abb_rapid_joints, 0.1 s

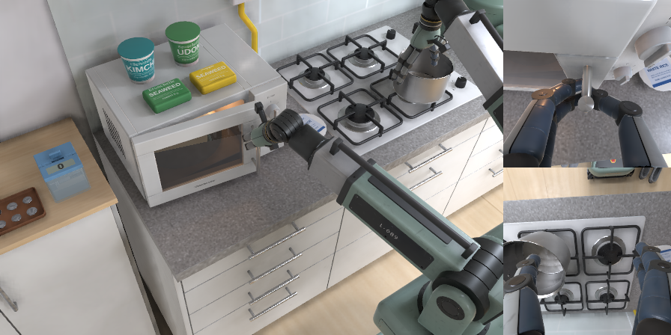R joints 8 109 192 0 -109 -98, 622 -253 1148, 0 0 -100, 0 100 0, 126, tips 0 -75 146, 12 74 147, -12 74 147. L joints 13 99 74 14 -61 67, 682 265 1083, 64 -7 -76, -11 -99 -1, 0, tips 0 1 142, 12 -4 144, -12 -6 145. Torso joints 680. Camera -131 779 2041, 57 -35 -74, -53 -85 -1
T_ROB_R: MoveAbsJ [8.3,109.4,191.9,0.0,-109.4,-98.3], vmax, fine, tool0;
T_ROB_R: g_MoveTo 126.1;
T_ROB_R: Set_thumb [0.0,-74.9,145.6];
T_ROB_R: Set_index [11.5,73.6,146.7];
T_ROB_R: Set_middle [-11.5,73.6,146.7];
T_ROB_L: MoveAbsJ [13.3,99.2,73.5,14.3,-61.2,67.4], vmax, fine, tool0;
T_ROB_L: g_MoveTo 0.0;
T_ROB_L: Set_thumb [0.0,1.4,141.5];
T_ROB_L: Set_index [11.5,-4.1,144.0];
T_ROB_L: Set_middle [-11.5,-5.5,145.1];
Set_torso [680.0];

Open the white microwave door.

T_ROB_L: MoveAbsJ [14.7,99.3,63.7,16.5,-62.2,63.8], vmax, fine, tool0;
T_ROB_L: g_MoveTo 8.7;
T_ROB_L: Set_thumb [0.0,13.4,145.6];
T_ROB_L: Set_index [11.5,-12.2,146.9];
T_ROB_L: Set_middle [-11.5,-14.5,147.1];
